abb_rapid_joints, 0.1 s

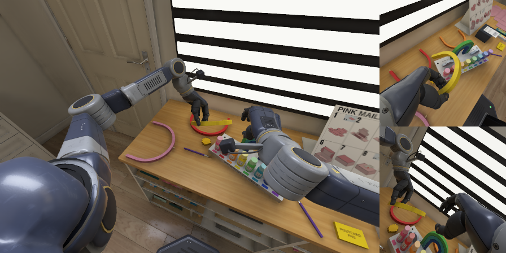R joints 27 81 -79 126 19 -87 78, 475 -4 323, 53 19 -83, 81 17 56, 31, tips 15 23 124, 24 70 125, 6 70 125, -10 40 65, -22 40 58. L joints 41 84 -77 65 106 -85 12, 531 165 221, -57 -31 -76, -80 43 42, 9, tips 16 -35 123, 24 -60 125, 7 -59 125, -10 -43 56, -22 -42 51. Torso joints 550. Base. Camera 109 32 652, 64 28 -72, 40 -92 0
T_ROB_R: MoveAbsJ [27.2,81.0,-79.4,126.2,19.1,-87.4,78.1], vmax, fine, tool0;
T_ROB_R: g_MoveTo 31.5;
T_ROB_R: Set_thumb [15.0,23.4,124.0];
T_ROB_R: Set_index [23.9,69.8,125.1];
T_ROB_R: Set_middle [6.0,69.9,124.9];
T_ROB_R: Set_ring [-10.2,40.4,65.2];
T_ROB_R: Set_little [-22.1,39.8,57.7];
T_ROB_L: MoveAbsJ [41.3,83.6,-77.4,65.3,105.9,-85.0,12.4], vmax, fine, tool0;
T_ROB_L: g_MoveTo 9.3;
T_ROB_L: Set_thumb [15.6,-35.3,123.4];
T_ROB_L: Set_index [24.0,-59.7,124.8];
T_ROB_L: Set_middle [7.2,-59.4,124.9];
T_ROB_L: Set_ring [-9.8,-42.7,55.6];
T_ROB_L: Set_little [-22.0,-41.9,50.6];
Set_torso [549.6];
Set_base [0.0,0.0,0.0];

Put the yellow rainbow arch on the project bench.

T_ROB_R: MoveAbsJ [27.2,81.1,-77.5,120.5,24.9,-89.6,77.5], vmax, fine, tool0;
T_ROB_R: g_MoveTo 31.6;
T_ROB_R: Set_thumb [15.1,23.2,124.0];
T_ROB_R: Set_middle [5.9,70.0,124.8];
T_ROB_R: Set_ring [-10.2,40.5,66.3];
T_ROB_R: Set_little [-21.8,39.7,57.9];
T_ROB_L: MoveAbsJ [43.9,84.4,-80.0,66.5,100.9,-80.2,15.0], vmax, fine, tool0;
T_ROB_L: g_MoveTo 0.0;
T_ROB_L: Set_thumb [18.1,-62.2,111.4];
T_ROB_L: Set_index [20.7,-45.9,119.0];
T_ROB_L: Set_middle [5.3,-45.3,117.8];
T_ROB_L: Set_ring [-9.9,-42.9,55.3];
T_ROB_L: Set_little [-21.6,-41.9,50.6];
